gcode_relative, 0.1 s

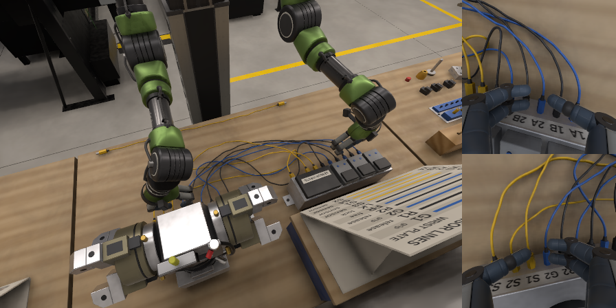R 575 -275 58, -3 14 -99, 3 99 14, 23, tips 0 -20 129, 12 20 130, -12 20 131. L 576 314 58, -4 -17 -98, -6 98 -17, 23, tips 0 20 129, 12 -20 130, -12 -20 131. Base. Camera 853 -192 691, -52 18 -84, 34 94 -1

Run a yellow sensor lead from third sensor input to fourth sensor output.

T1 G91 G1 X-19.7 Y-13.7 Z3.4 A0.3 B-0.3 C-5.0 S24.0
T2 G91 G1 X-19.6 Y-4.2 Z3.0 A-0.2 B-0.1 C5.4 S23.9
